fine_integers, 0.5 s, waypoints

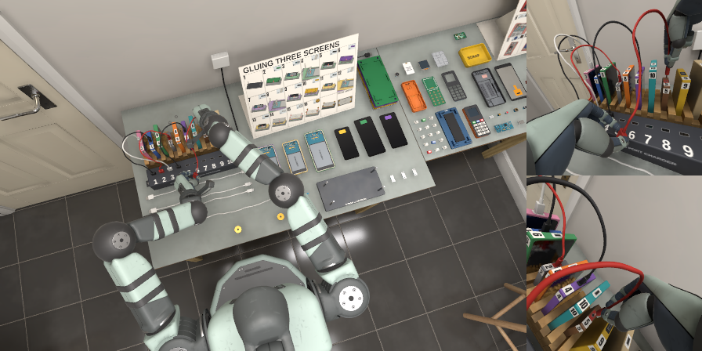R 695 32 173, 4 8 -100, 98 18 6, 0, tips 13 32 104, 14 46 105, 5 37 58, -8 35 51. L 547 103 107, 44 -43 -79, -71 -71 0, 4, tips 12 -27 105, 13 -51 105, 5 -37 52, -8 -36 47. Base. Camera 189 -9 1253, 25 -9 -96, -28 -96 2
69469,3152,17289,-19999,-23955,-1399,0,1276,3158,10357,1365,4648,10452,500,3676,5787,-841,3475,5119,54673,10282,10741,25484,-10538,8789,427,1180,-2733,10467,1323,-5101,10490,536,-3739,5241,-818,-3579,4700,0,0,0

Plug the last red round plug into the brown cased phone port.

69470,3236,16570,-19950,-23877,-1671,0,1277,3350,10298,1350,4455,10378,492,3649,5798,-839,3477,5110,54670,10276,10740,25485,-10538,8786,0,1340,-3709,10145,1455,-4219,10202,532,-3745,5239,-821,-3582,4692,1,-15,0
